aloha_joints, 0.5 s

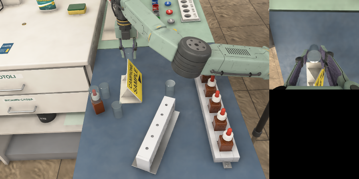R joints -18 106 86 77 75 97 29, 767 -225 64, 0 0 -100, -100 1 0, 35. Torso joints 617. Base. Camera 697 639 715, 5 -70 -71, -100 1 -8
[-0.307, 1.849, 1.503, 1.351, 1.315, 1.696, 0.508, 0.29, 0.617, 0.000, 0.000, 0.000]

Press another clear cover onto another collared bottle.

[-0.366, 1.958, 1.400, 1.380, 1.216, 1.800, 0.489, 0.22, 0.617, 0.000, 0.000, 0.000]
